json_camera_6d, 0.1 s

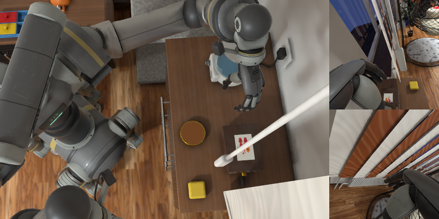R -74 259 701, 0 26 97, 76 63 -17, 81, tips 13 -10 103, 18 89 104, 3 89 105, -11 90 102, -24 88 86. L 166 -32 828, -32 35 88, -52 -84 14, 48, tips 13 -11 105, 18 -71 105, 3 -72 105, -10 -72 102, -23 -74 92. Camera 2068, 0 -26 -97
{"right": {"position": [-0.074, 0.259, 0.701], "rotation": [0.654, -0.731, 0.195, 0.757, 0.630, -0.174], "gripper": 0.081, "thumb": [0.013, -0.010, 0.103], "index": [0.018, 0.089, 0.104], "middle": [0.003, 0.089, 0.105], "ring": [-0.011, 0.090, 0.102], "little": [-0.024, 0.088, 0.086]}, "left": {"position": [0.166, -0.032, 0.828], "rotation": [-0.792, 0.410, -0.452, -0.517, -0.844, 0.142], "gripper": 0.048, "thumb": [0.013, -0.011, 0.105], "index": [0.018, -0.071, 0.105], "middle": [0.003, -0.072, 0.105], "ring": [-0.010, -0.072, 0.102], "little": [-0.023, -0.074, 0.092]}}

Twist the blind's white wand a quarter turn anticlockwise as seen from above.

{"right": {"position": [-0.073, 0.259, 0.702], "rotation": [0.654, -0.731, 0.195, 0.757, 0.630, -0.173], "gripper": 0.081, "thumb": [0.013, -0.010, 0.103], "index": [0.018, 0.089, 0.104], "middle": [0.003, 0.089, 0.105], "ring": [-0.011, 0.090, 0.102], "little": [-0.024, 0.088, 0.086]}, "left": {"position": [0.179, 0.002, 0.820], "rotation": [-0.800, 0.277, -0.532, -0.417, -0.895, 0.161], "gripper": 0.040, "thumb": [0.013, -0.020, 0.104], "index": [0.018, -0.066, 0.105], "middle": [0.003, -0.068, 0.105], "ring": [-0.010, -0.070, 0.102], "little": [-0.023, -0.072, 0.092]}}
